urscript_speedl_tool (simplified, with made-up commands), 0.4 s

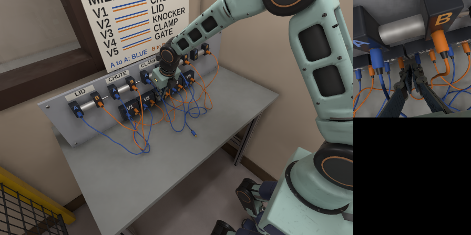R -96 524 641, -26 91 31, 76 0 66, 4. Camera 1420, -3 72 69, 100 4 0

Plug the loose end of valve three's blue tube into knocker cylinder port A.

speedl(in_tool([-0.031, 0.038, -0.175, 0.01, -0.01, -0.01]), a=5)
rq_move(242)
